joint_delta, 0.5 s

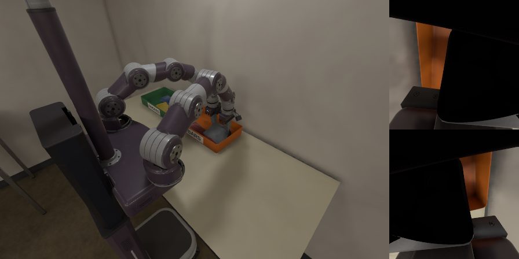R joints -16 64 7 63 -3 39 -72, 594 -42 75, 13 0 -99, 99 1 13, 3. L joints -14 55 24 53 -3 40 -73, 592 67 74, 12 0 -99, -99 -2 -12, 4. Torso joints 808. Base. Camera -131 -561 760, 52 59 -62, 73 -68 -3

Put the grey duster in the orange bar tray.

R505601468391493523499503 L504604454410488512504502 B500500500
